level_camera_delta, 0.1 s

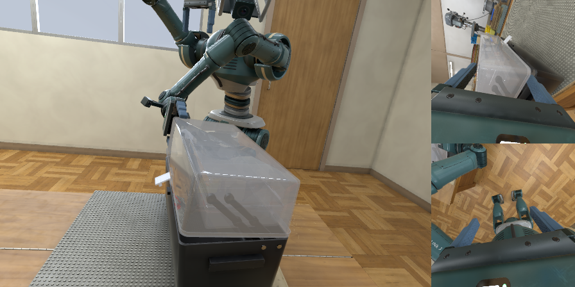R -79 -103 1052, 0 100 0, -77 0 63, 110. L -79 199 694, 27 27 -92, -18 96 22, 109. Camera 401, 3 29 96, 99 -11 0

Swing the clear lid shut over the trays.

R500500500 L500500500501500500501
